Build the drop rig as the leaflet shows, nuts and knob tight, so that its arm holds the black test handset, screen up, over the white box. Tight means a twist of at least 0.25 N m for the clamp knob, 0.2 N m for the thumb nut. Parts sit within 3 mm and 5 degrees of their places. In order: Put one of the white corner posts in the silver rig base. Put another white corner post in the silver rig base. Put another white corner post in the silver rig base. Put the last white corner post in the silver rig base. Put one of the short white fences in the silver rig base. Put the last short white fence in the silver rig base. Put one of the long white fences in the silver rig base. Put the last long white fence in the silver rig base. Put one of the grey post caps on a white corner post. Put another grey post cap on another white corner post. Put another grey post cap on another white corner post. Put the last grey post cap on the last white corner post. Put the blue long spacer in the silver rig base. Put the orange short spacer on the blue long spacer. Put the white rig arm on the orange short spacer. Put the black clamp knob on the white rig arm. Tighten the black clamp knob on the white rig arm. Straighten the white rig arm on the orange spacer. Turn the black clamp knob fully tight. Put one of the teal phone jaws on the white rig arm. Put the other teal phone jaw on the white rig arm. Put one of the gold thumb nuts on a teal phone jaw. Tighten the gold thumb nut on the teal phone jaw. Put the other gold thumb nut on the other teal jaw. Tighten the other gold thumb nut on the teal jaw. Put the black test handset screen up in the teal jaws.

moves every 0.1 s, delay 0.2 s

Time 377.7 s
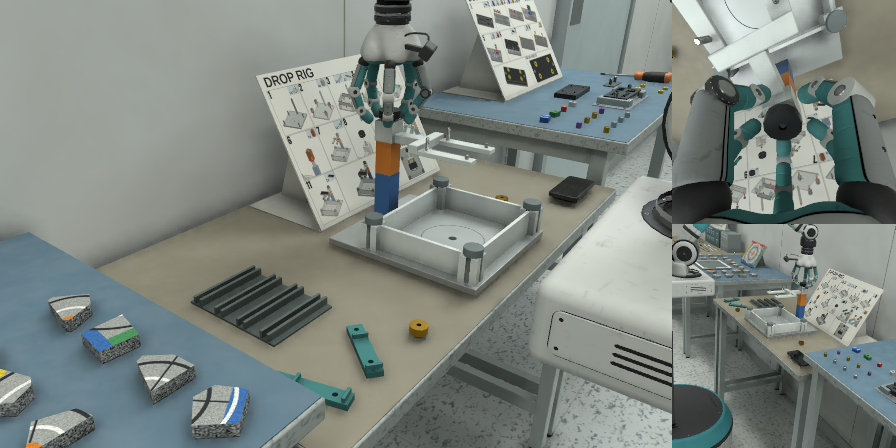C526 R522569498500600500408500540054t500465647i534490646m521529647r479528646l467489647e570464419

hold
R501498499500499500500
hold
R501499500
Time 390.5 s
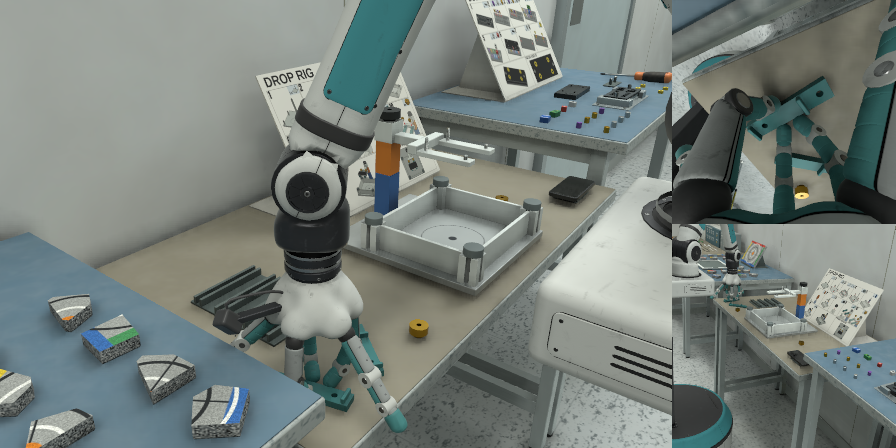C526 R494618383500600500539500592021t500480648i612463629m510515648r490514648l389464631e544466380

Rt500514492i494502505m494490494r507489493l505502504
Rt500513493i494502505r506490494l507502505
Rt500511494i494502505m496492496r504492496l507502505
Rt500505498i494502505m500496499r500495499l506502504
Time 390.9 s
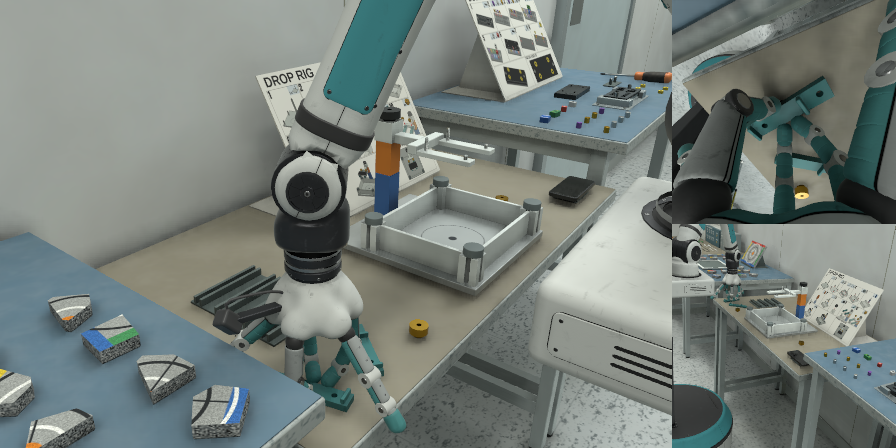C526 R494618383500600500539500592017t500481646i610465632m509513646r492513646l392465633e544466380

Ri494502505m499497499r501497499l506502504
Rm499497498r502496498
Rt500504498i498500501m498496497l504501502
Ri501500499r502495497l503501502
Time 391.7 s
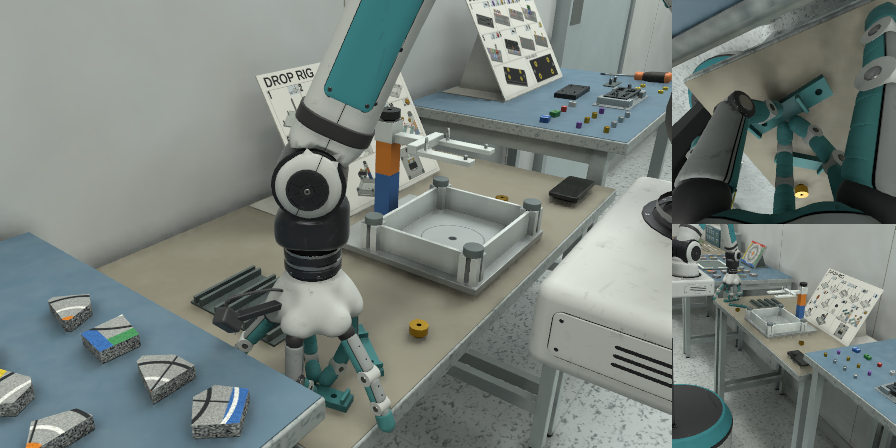C526 R494618383500600500539500592011t500485644i602467639m507511645r493511645l404469642e544466380

Rt500497500i505498496m503503500r497502500l492497495
Rt500488502i512496491m509510501r491511501l485495490
Rt500484503i512496491m511513502r489513502l485495489
Rt500483504i510497492m509512502r490512502l488496490
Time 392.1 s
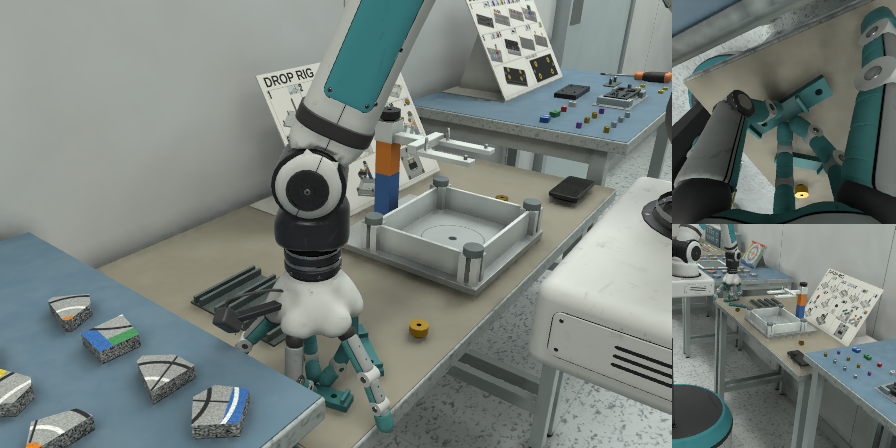C526 R494618383500600500539500592013t500485643i601467639m508512644r493512644l402468641e544466380

Rt500487502m504507501r495507501
Rt500497501
Rt500501500r500501500
Rt500503499
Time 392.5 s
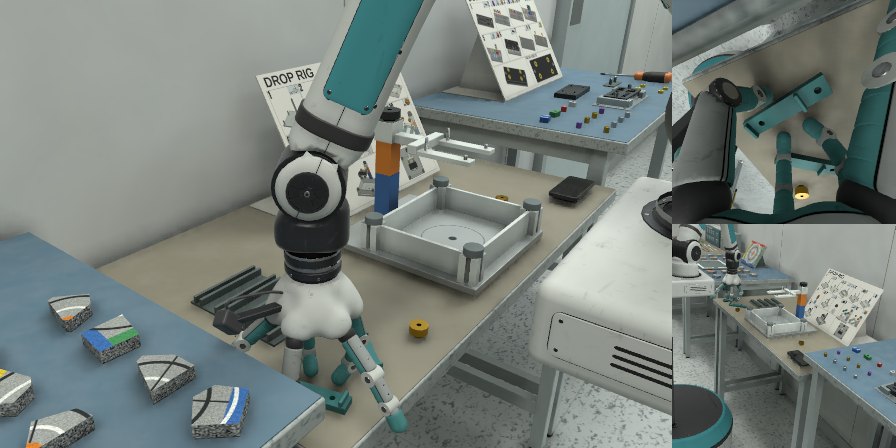C526 R494618383500600500539500592047t500466647i612464630m518525646r482524646l388464630e544466380

hold
Rt500501500
R502500500
hold
R501501500
hold
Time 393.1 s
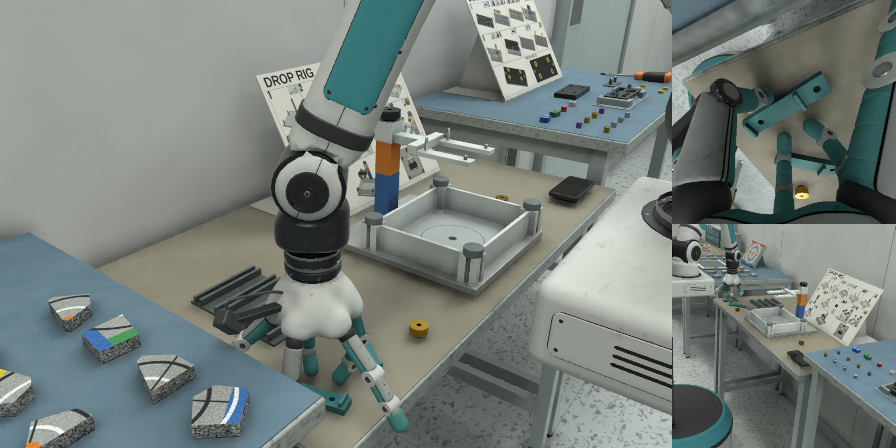C526 R494618383500600500539500592046t500469647i613464629m518525646r482525646l388463629e544466380

R501501499
R501501500
R501501500
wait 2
R500500500
R500500499r499499500
R499499498
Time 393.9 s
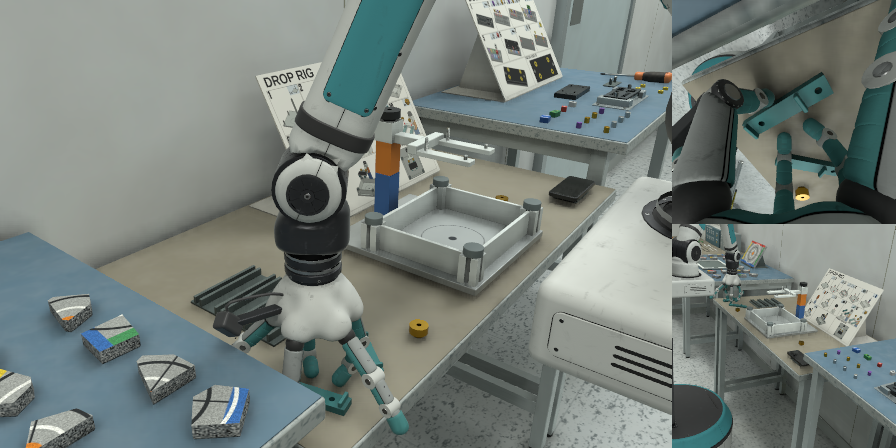C526 R494619382500600500539500592045t500470646i613464629m518525646r482525646l388463629e544467380

R499498497500501500500
R500498497t500498500
R500499498t500499500r501500500
R500500499t500501500
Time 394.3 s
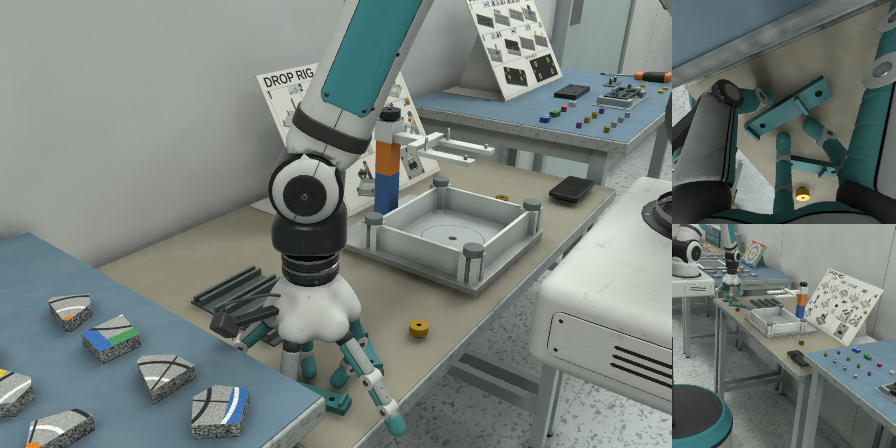C526 R494619381500600500540500592045t500470647i613464629m518525646r481524646l388463629e543467380

Rt500501500
R501500500
hold
hold
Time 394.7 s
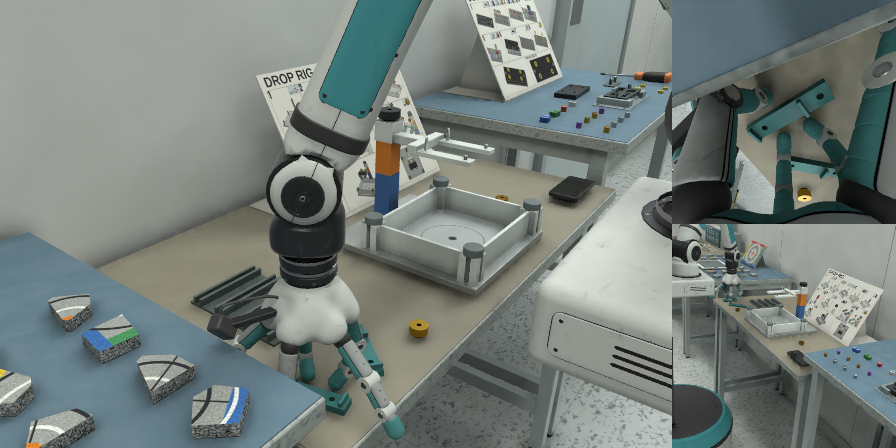C526 R493619381500600500540500592045t500470647i613464629m518525646r482524646l388463629e543467380

Rt500503500m499497500r502498500
Rt500505500m498496500r503497500
Rr503496500
Rt500505500m497496500r502496500
Rt500505500m497496500r502496500
Rt500505500r503496500
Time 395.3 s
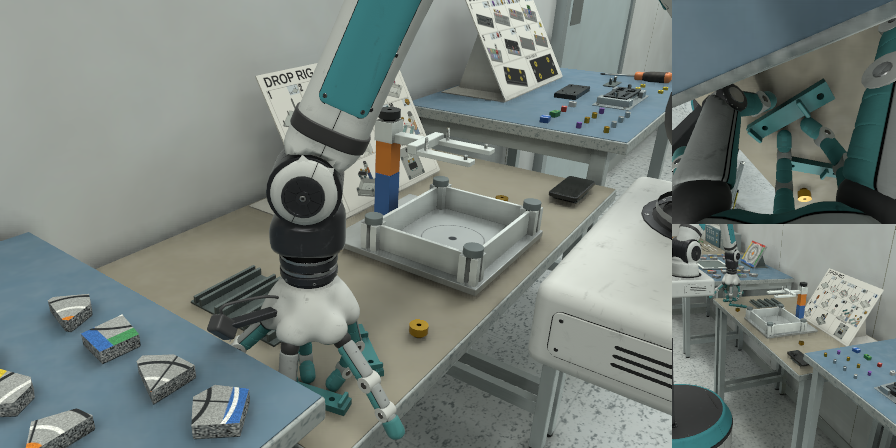C526 R493619381500600500540500592037t500474646i613464629m516522646r485521646l388463629e543467380

Rt500505500m497496500r503496500
Rt500505500m497496500r503496500
Rt500505500r503496500
Rt500499500m497496500r501500500
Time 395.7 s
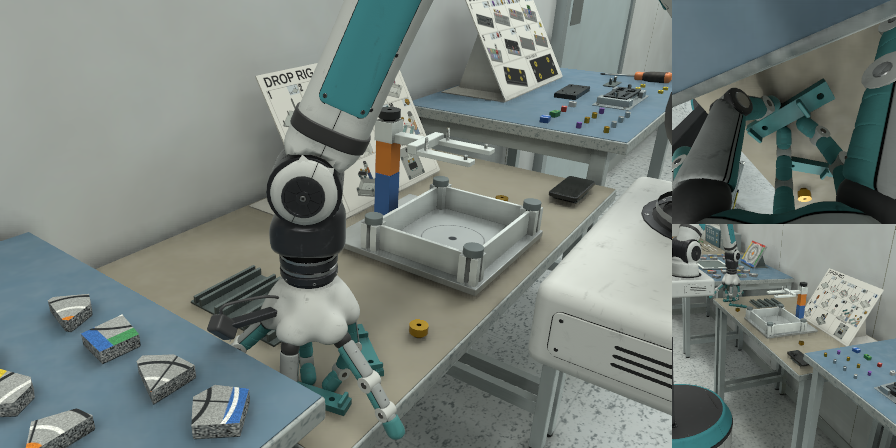C526 R493619381500600500540500592026t500480646i613464629m513518646r488517647l388463629e543467380

Rt500503498m499498498r502498498l500500501
Rt500506496i497501503m497496497r503495497l503501503
Rt500508496i493502506l506502505
Ri493502506m498496498l506502505
Ri493502506l506502505
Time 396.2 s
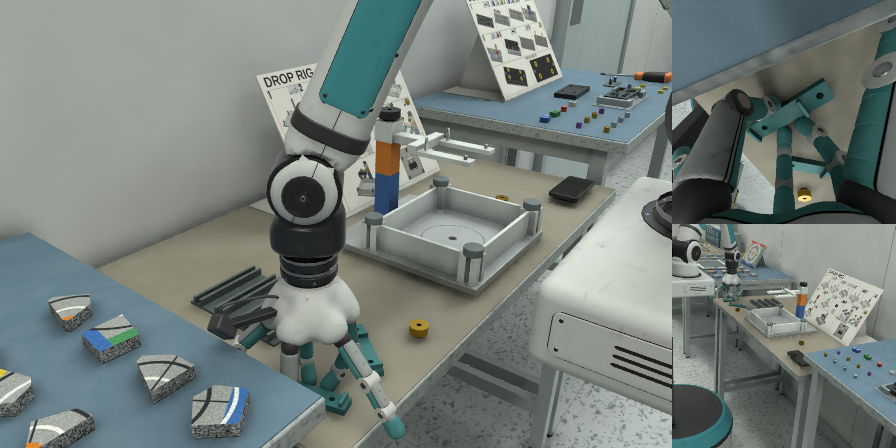C526 R493619381500600500540500592023t500481646i612464630m511516646r489516646l388463630e543467380

Ri494502505l506502505
Ri494502505l506502505
R501498500l506502504
R501497500m499495498l506502504
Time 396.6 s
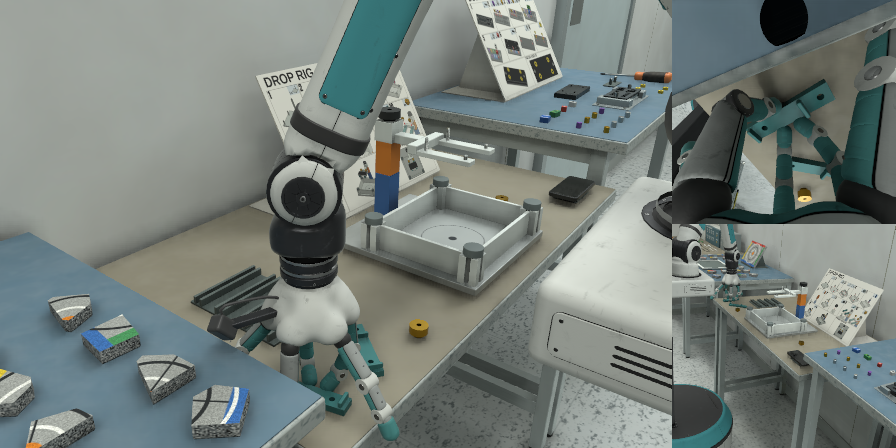C526 R493619381500600500540500592022t500482646i604466637m511516646r489516646l395466636e543467380

R502495501r501495498l506502504
R502493502l507502504
R503491504
R505490506
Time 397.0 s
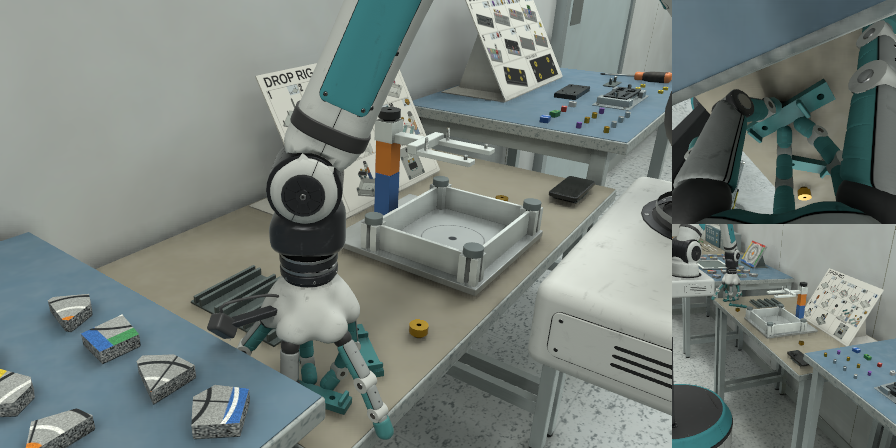C526 R494618381500600500540500592022t500482646i600467640m511516646r489516646l402468641e544467380

R507490507l504501502
R508490508
R507491508
R506493506
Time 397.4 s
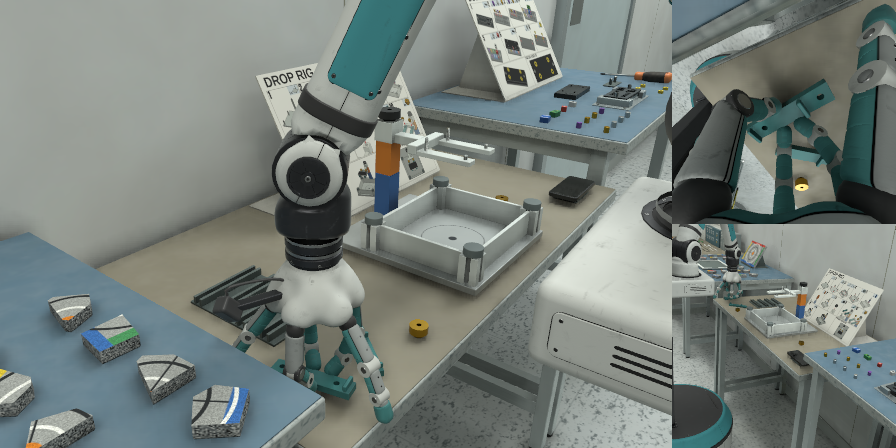C526 R495614383500600500540500592022t500482646i600467640m511516646r489516646l408470644e548464380

R505496504
hold
hold
hold
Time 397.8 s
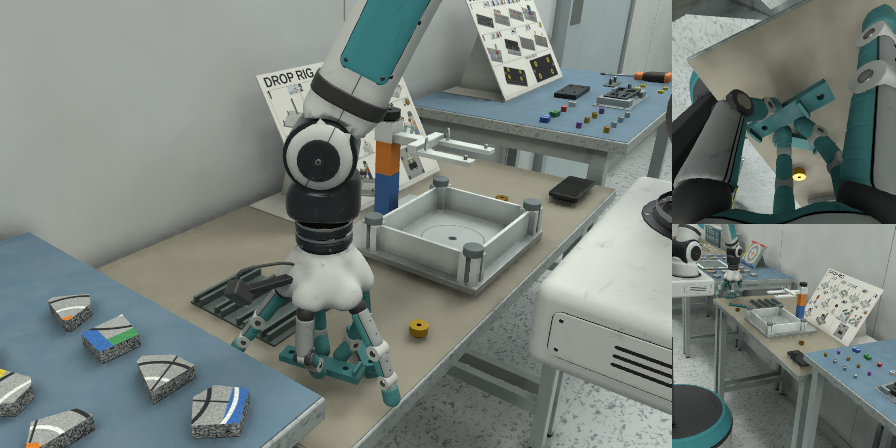C526 R497612386500600500540500592022t500482646i600467640m511516646r489516646l410470645e551462382

R503494504
R506489509500501501500
R511482517
R516477524500501500500
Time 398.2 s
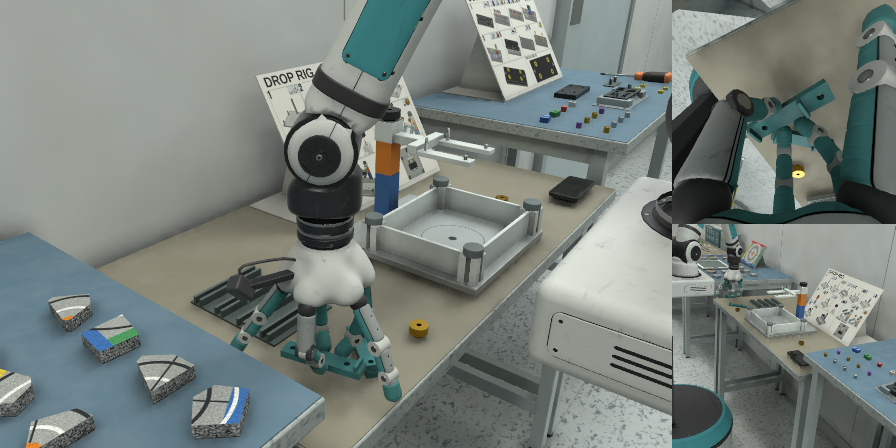C526 R498610387500600500540500591022t500482646i600467640m511516646r489516646l410470645e552462382

R518472528500502499500m499495498r500494498l501501500
R519468528
R520467528500502500500
R520468528501502500500
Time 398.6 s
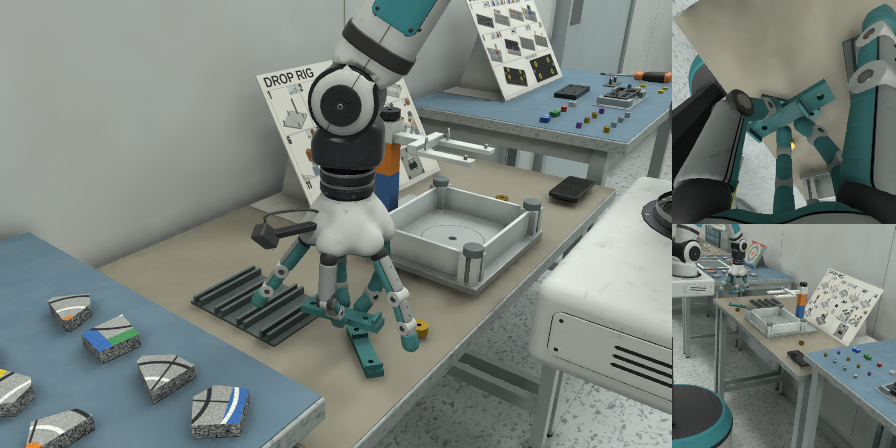C526 R504600398500600500543500591022t500482646i600467640m511516646r489515646l411471645e563457384

R520472530501502499500
R518476533500503499500
R517477535500504500500
R517476535501503500500
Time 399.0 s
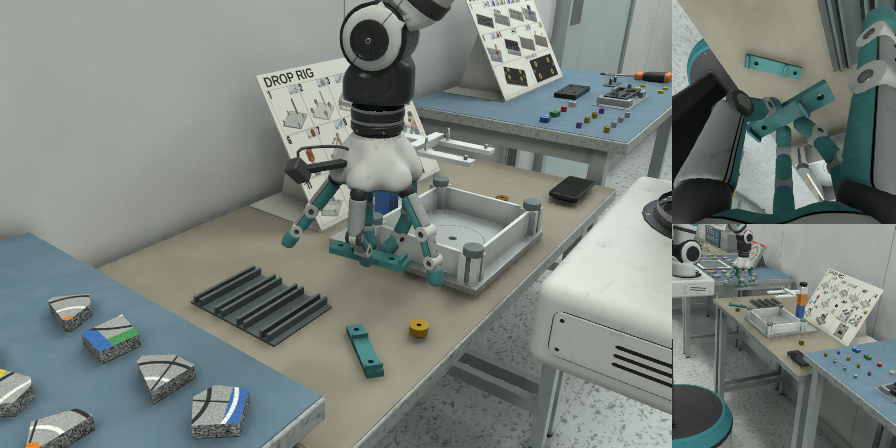C526 R512587410500600500545500589022t500481646i600467640m511516646r489515646l411471645e578452384

R518475535501503499500
R519475536500503499500
R520477535500503499500
R520479535501504500500
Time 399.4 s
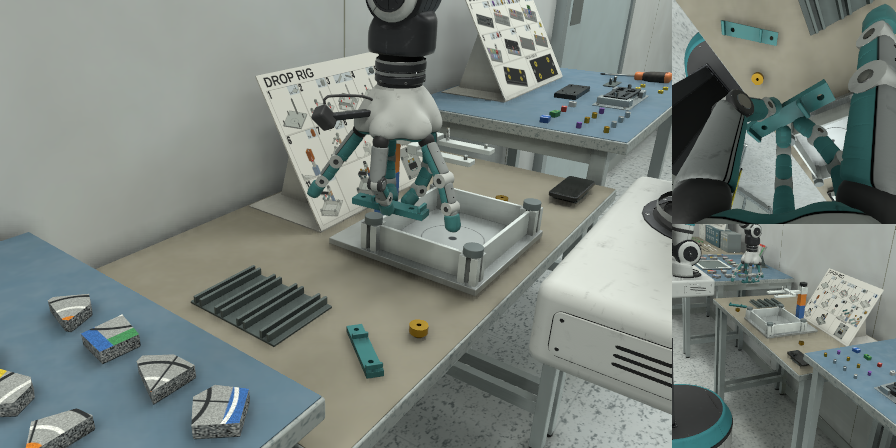C526 R520577425500600500550500587022t500481646i600467640m511516646r489515646l411471645e587451383

R519481535501504500500
R519483536501503499500
R521488537501503499500
R522492539500503499500t500506497m500495498
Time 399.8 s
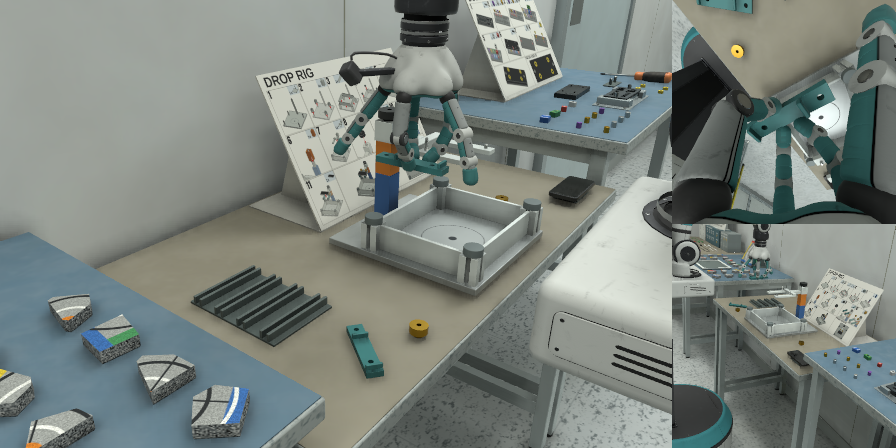C526 R528568441499600500554501584022t500481646i600467640m511516646r489515646l411471645e591451381

R522494540500503499500
R522495539501503499500
R520496534501502499500
R516497528
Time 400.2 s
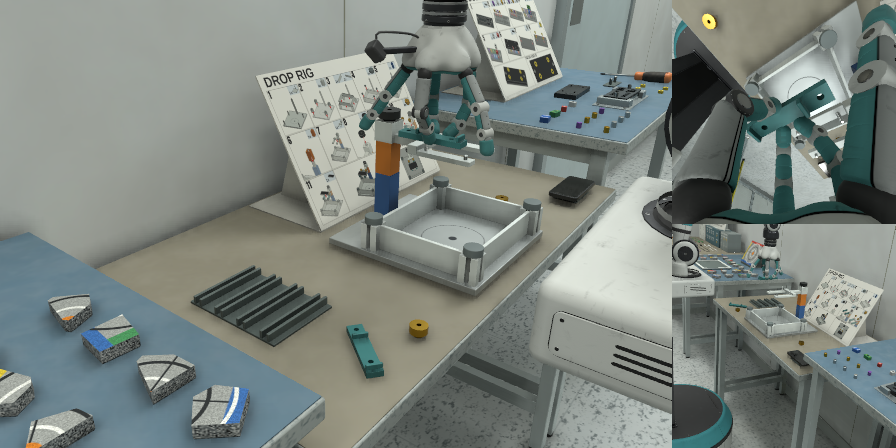C526 R538564460500600500558500581022t500481646i600467640m511515646r489515646l411471645e588451387

R511501519500501500500
R508505512
R506507507
R505506505
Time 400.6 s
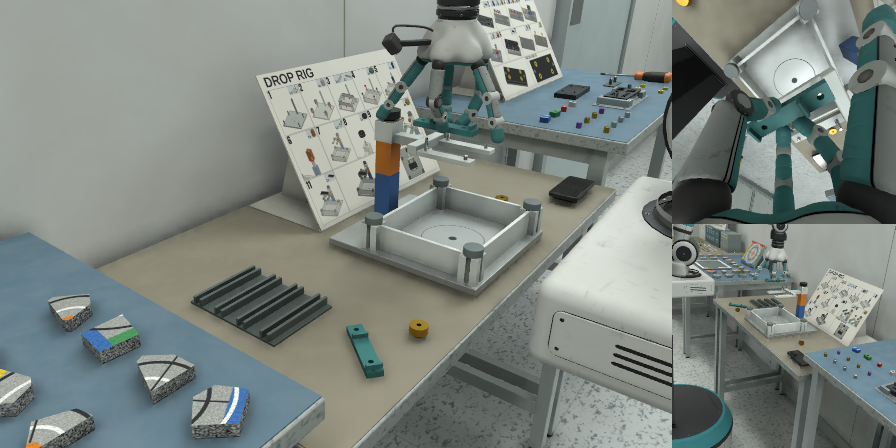C526 R543565468500600499560500580022t500481646i600467640m511515646r489515646l411471645e587452391

R503504504501500500500
R503502503
hold
R501500499
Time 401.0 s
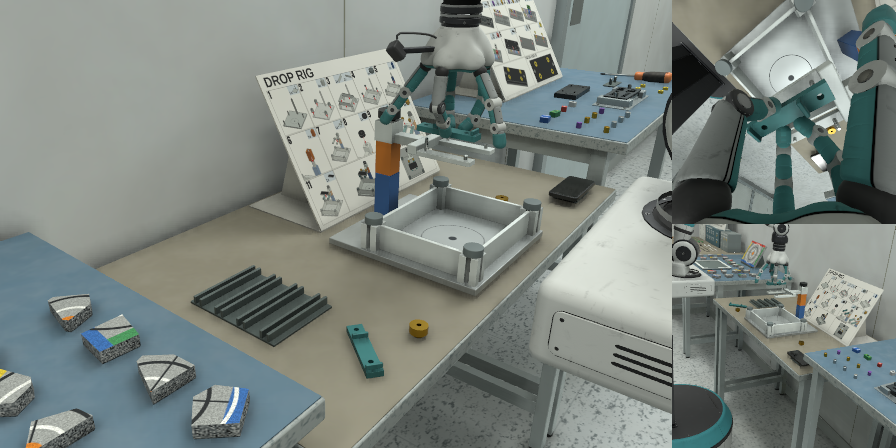C526 R544567471500600500560500580022t500481646i600467640m511515646r489515646l411471645e586452394

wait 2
R501499500
hold
R501500500
R501501500
R502502500499500500500m501495498
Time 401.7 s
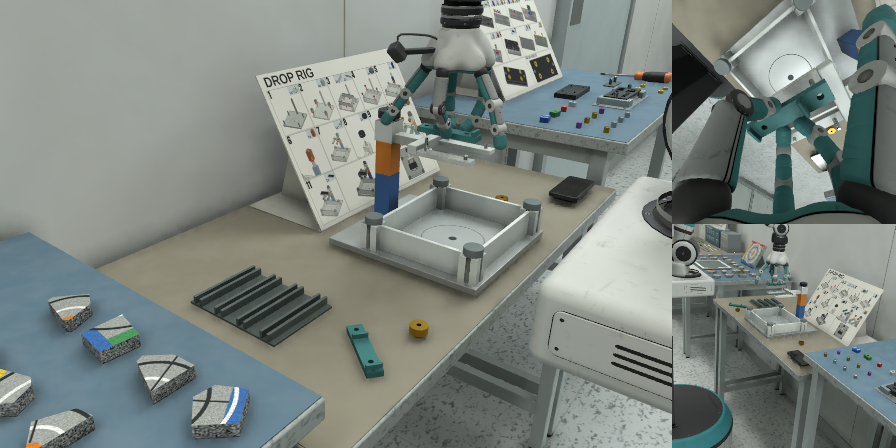C526 R545567471500600500560499580022t500481646i600467640m511515646r489515646l411471645e586452394

R502503499
R502503499499500500500
R501502499
R501501500
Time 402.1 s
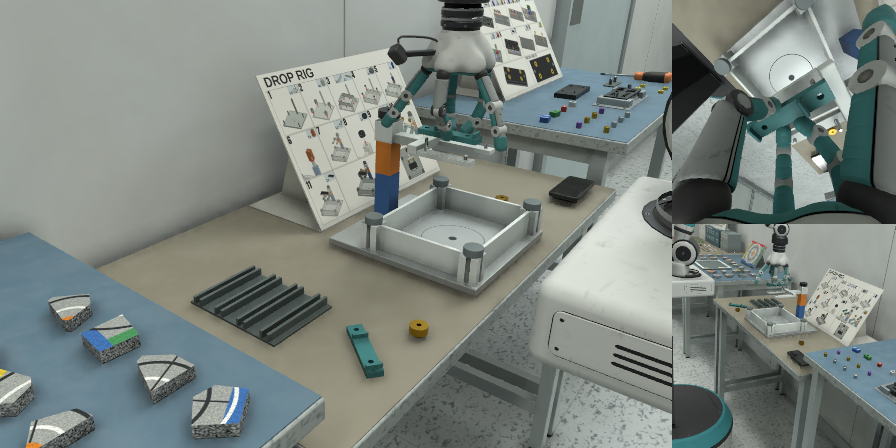C526 R545568471501600499560500580022t500481646i600467640m512515646r489515646l411471645e586453395

hold
hold
hold
R501500500
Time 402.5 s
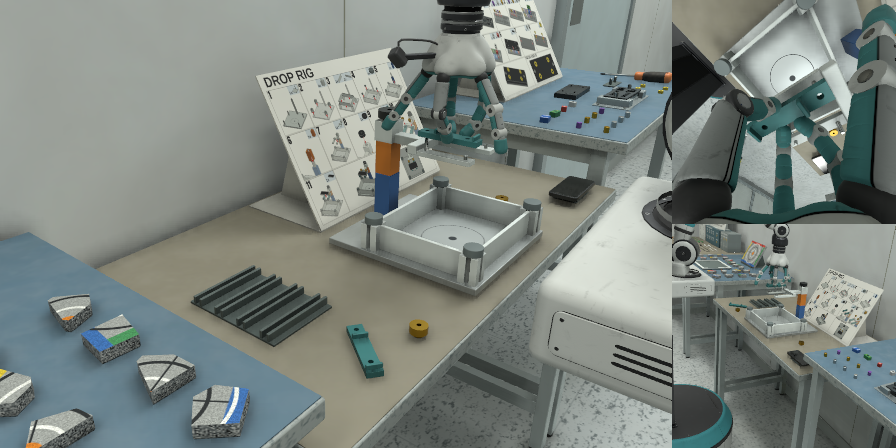C526 R545569471501600499560501580022t500481646i600467640m512515646r489515646l411471645e585453395

R500501500499500500500
R500501500
R501502500499501500500
R502503500
R501504501
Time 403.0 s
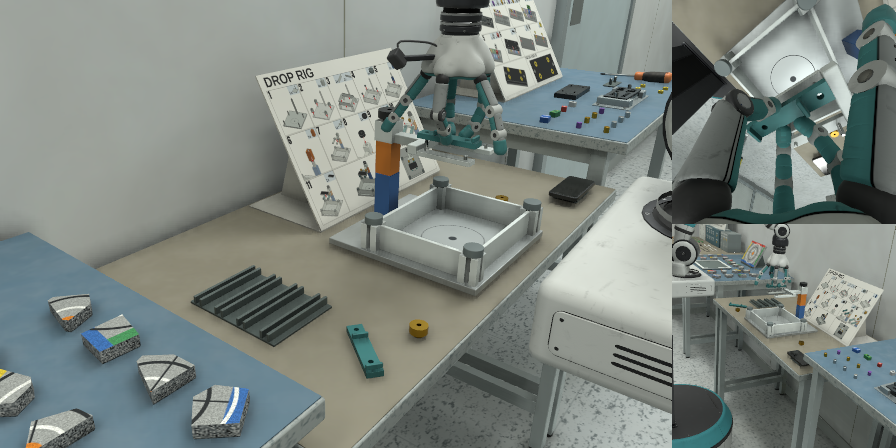C526 R545570471501600498560502580022t500481646i600467640m512515646r489515646l411471645e585453396

R501504501
R501504500
R501503500
R501503500
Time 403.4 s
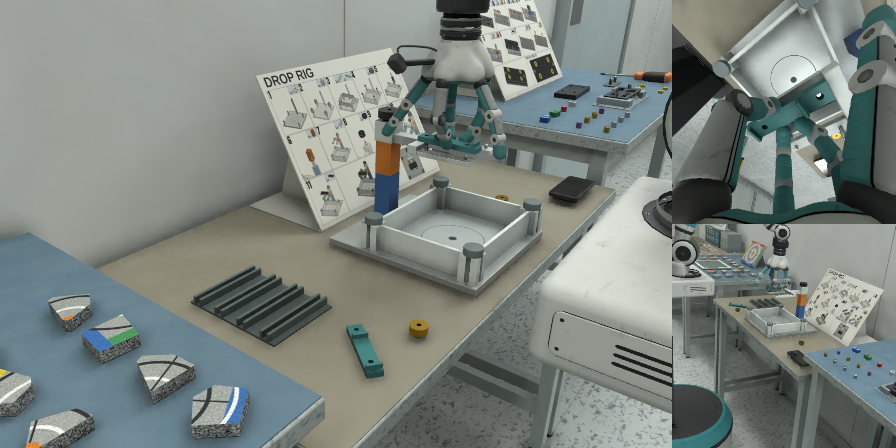C526 R545572471501600497560502580022t500481646i600467640m512515645r489515646l411471645e584453397

Rm500497500
hold
hold
R500499499
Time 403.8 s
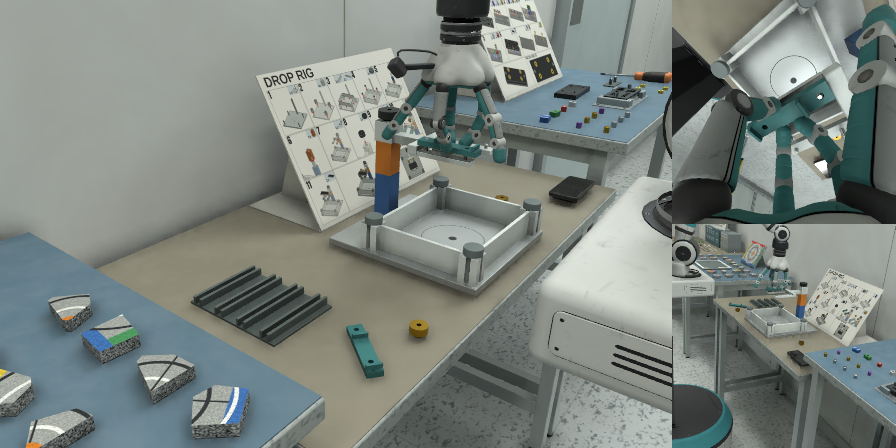C526 R545573471501600497560502580022t500481646i600467640m512515646r489515646l411471645e584453398

hold
R500499499
R501500499500501500500
hold
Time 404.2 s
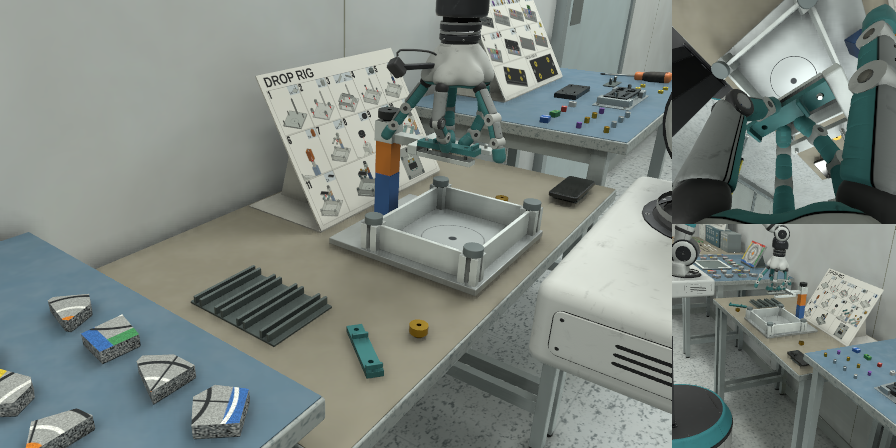C526 R545573471501600497560502580022t500481646i600467640m512515647r489515646l411471645e584453398

hold
Rt500507497m500496498
hold
hold
hold
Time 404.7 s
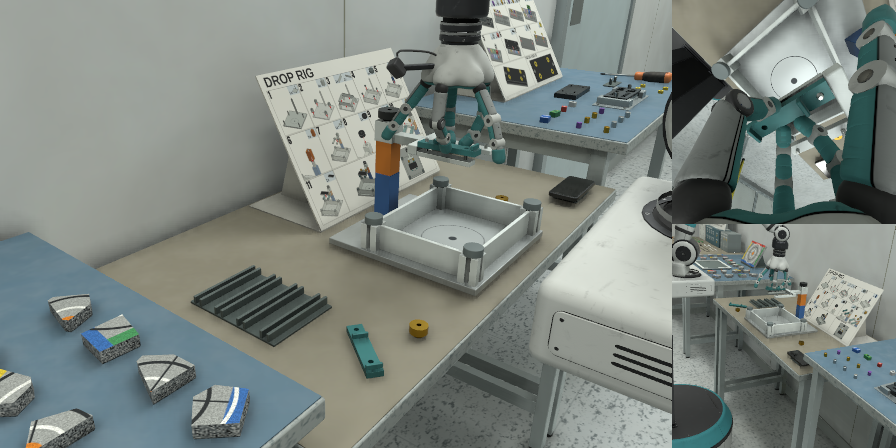C526 R545573471501600497561502579022t500481646i600467640m512515647r489515646l411471645e584453398

R501500499
R501501499
R501502500
R500503500
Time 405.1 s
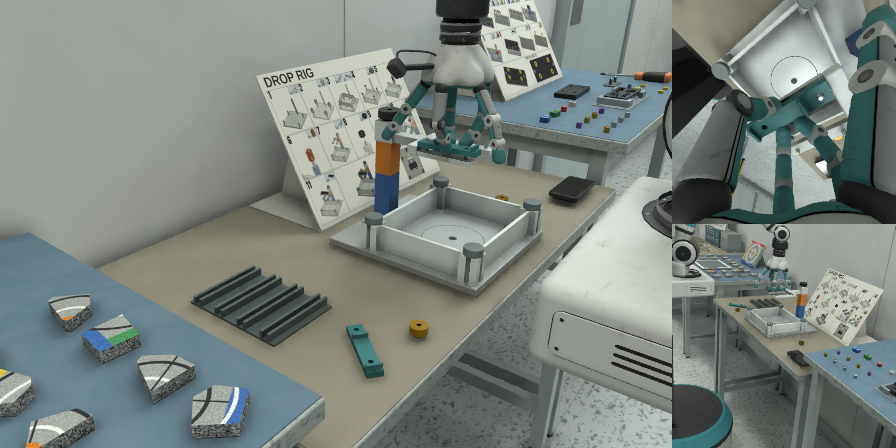C526 R545573471501600497561502579022t500481646i600467640m512515646r489515646l411471645e584453398

R500503499
R501502499
hold
R501501500
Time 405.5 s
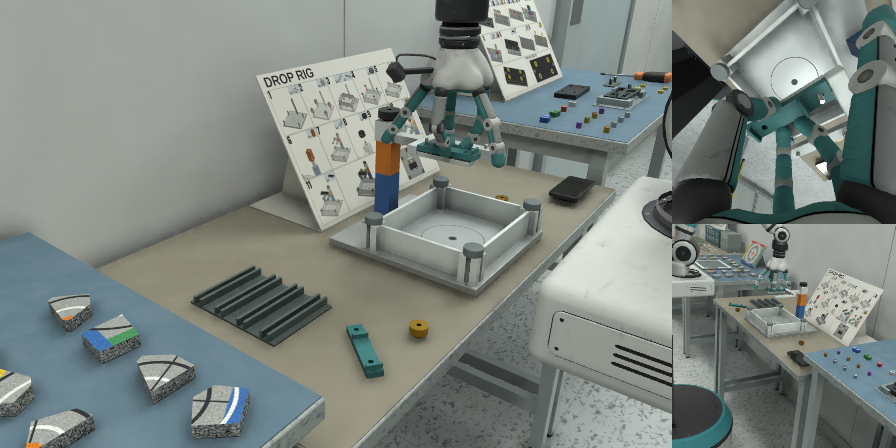C526 R545575470501600497561502579022t500481646i600467640m512515646r489515646l411471645e584454399

R501501500
hold
hold
Rt500504498m500498499r500497499
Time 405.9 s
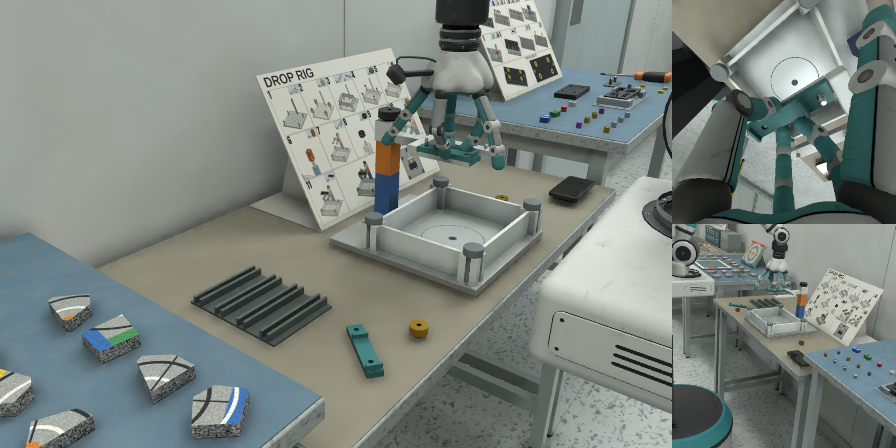C526 R545575470501600497561502579023t500480647i600467640m511516646r489515646l411471645e584454399

Rt500501500m499500500r500499500
Rt500499500m500501500r500501500
Rm501501500r499501500
Rt500499500r499501500
Rt500499500m502501500r498501500
Rt500495500i501500499m503504500r496504500l498499499
Rt500491499i507498495m505507500r495507500l489496494
Rt500491499i510497492m505508500r495508500l484495491
Rt500494500
Ri507498494l488496491
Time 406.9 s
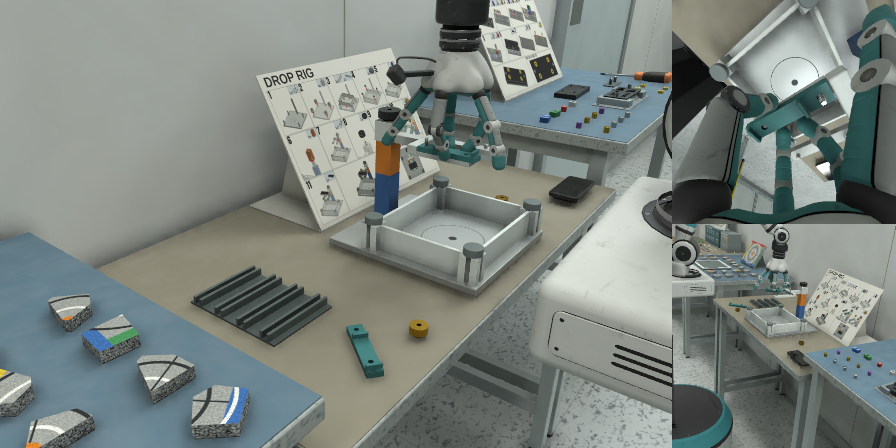C526 R545575470501600497561502579033t500475647i601467639m514519646r485519646l408470644e584454399

Ri505498496l491497492
hold
Rl495498496
R501498500i501500499m500500501
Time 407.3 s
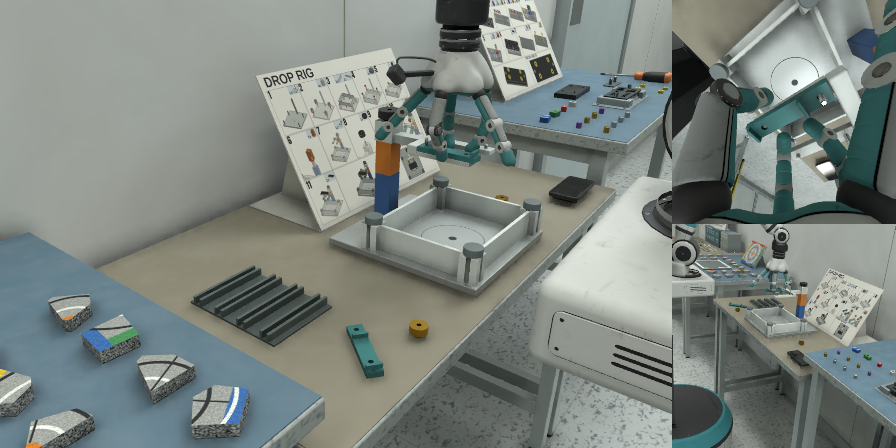C526 R545575470501600497561502579046t500469647i611464631m518525646r482525646l392465633e584454399

R501495499
R501490499i502499498
R500484499
R500479500
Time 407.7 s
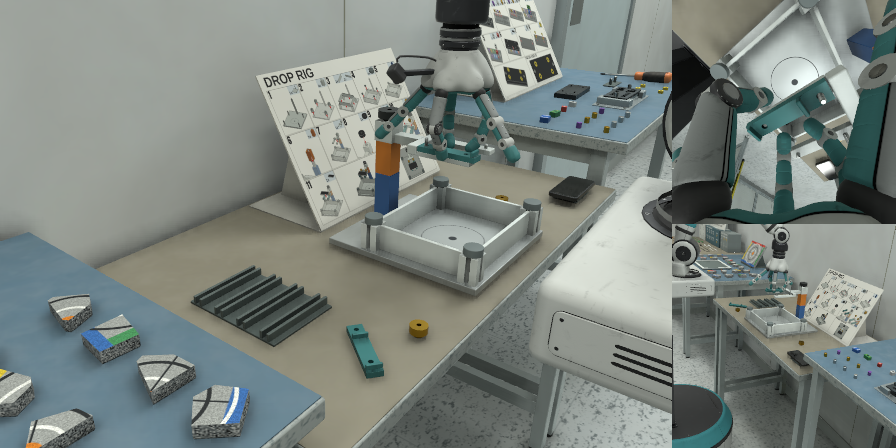C526 R545574470501600497561502579046t500469647i611464631m518525647r482525646l387463629e584453398

R501478499i501500499
R501482499
R501491499
hold
